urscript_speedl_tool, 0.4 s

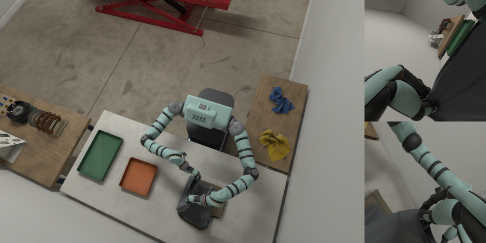R -46 1340 127, 16 85 -50, 85 -38 -36, 0, tips 16 44 103, 18 54 105, 4 33 102. L -101 1341 -4, -48 85 -22, 88 44 -18, 3, tips 12 -23 104, 18 -39 104, 4 -38 105. Base. Camera 1580, -9 93 36, 99 10 0

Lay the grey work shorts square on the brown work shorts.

speedl(in_tool([0.043, 0.023, 0.100, 0.06, 0.00, -0.01]), a=5) # right
rq_move(255) # right
set_thumb([0.000, 0.000, 0.000]) # right
set_index([0.000, 0.000, 0.000]) # right
set_middle([0.000, 0.000, 0.000]) # right
speedl(in_tool([0.008, 0.098, 0.057, 0.06, -0.03, -0.01]), a=5) # left
rq_move(255) # left
set_thumb([0.000, 0.000, 0.000]) # left
set_index([0.000, 0.000, 0.000]) # left
set_middle([0.000, 0.000, 0.000]) # left
set_base([0.000, 0.000, 0.000])
